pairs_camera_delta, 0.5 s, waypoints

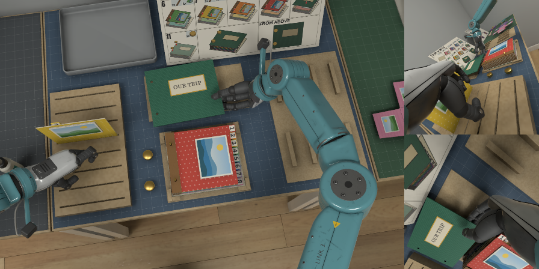R 43 -92 1015, -92 10 37, 39 28 88, 14, tips 15 32 124, 21 61 125, 4 62 125. L -267 79 915, 30 12 95, -67 73 12, 27, tips 16 -18 107, 16 -77 107, 6 -43 74. Base. Camera 979, 0 -30 -95

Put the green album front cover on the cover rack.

R: position x=+47 y=+9 z=-13 rotation rx=-0.2 ry=+0.3 rz=+0.4 grip=+4 thumb thumb_x=+0 thumb_y=+0 thumb_z=+0 index index_x=-1 index_y=+0 index_z=+0 middle middle_x=+0 middle_y=+8 middle_z=+2 | L: position x=+1 y=-1 z=+0 rotation rx=+0.0 ry=-0.1 rz=+0.0 grip=-1 thumb thumb_x=+0 thumb_y=+1 thumb_z=+0 index index_x=+0 index_y=+0 index_z=+0 middle middle_x=+0 middle_y=+0 middle_z=+0
